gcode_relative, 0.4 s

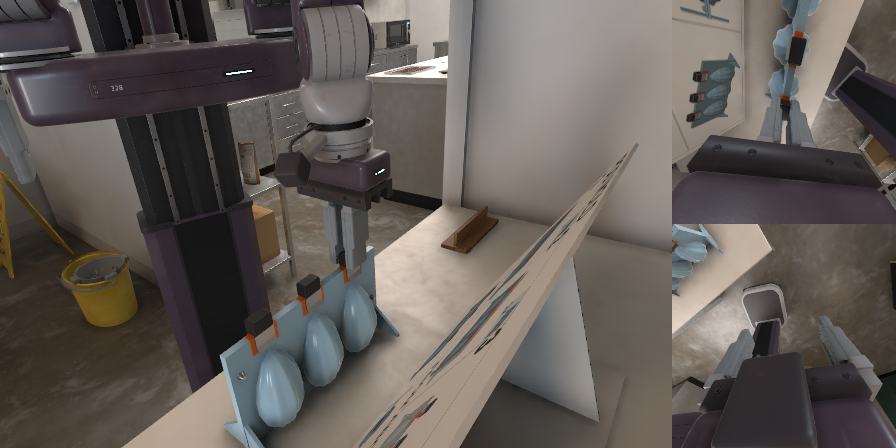R 331 -248 285, 0 0 -100, 0 -100 0, 94. L 424 88 142, -1 0 -100, -93 -38 0, 13. Base. Camera 801 -109 388, -81 40 -44, 47 88 -7

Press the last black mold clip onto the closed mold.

T2 G91 G1 X0.2 Y-0.3 Z-2.2 A0.0 B0.0 C0.0 S0.3
